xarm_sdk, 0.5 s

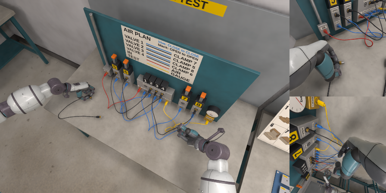R 827 -262 975, 20 98 -3, 0 -3 -100, 8, tips 24 38 133, 26 78 135, 9 54 93. L 799 382 800, -5 -31 -95, -98 21 -2, 0, tips 24 -43 133, 27 -73 135, 9 -54 85. Base. Camera 467 -288 1949, 40 25 -88, 48 -87 -3
right.set_servo_cartesian([826.5, -261.9, 975.3, -91.6, -0.2, -11.8])
right.set_gripper_position(57)
right.move_thumb(24.1, 37.8, 133.2)
right.move_index(26.4, 78.4, 135.3)
right.move_middle(8.9, 54.0, 92.6)
left.set_servo_cartesian([799.4, 381.8, 799.8, -178.6, -18.4, -102.8])
left.set_gripper_position(0)
left.move_thumb(24.4, -43.5, 133.0)
left.move_index(27.4, -72.8, 134.8)
left.move_middle(8.6, -53.9, 84.6)
base.move(0.0, 0.0, 0.0)

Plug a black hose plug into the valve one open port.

right.set_gripper_position(56)
right.move_thumb(24.1, 38.0, 133.2)
right.move_index(26.4, 78.3, 135.3)
right.move_middle(8.9, 54.0, 92.7)
left.set_servo_cartesian([798.9, 381.8, 813.4, -178.6, -18.4, -102.8])
left.set_gripper_position(1)
left.move_thumb(24.8, -45.6, 132.1)
left.move_index(27.4, -69.8, 133.8)
left.move_middle(8.6, -54.9, 81.6)
base.move(0.1, 0.0, 0.0)
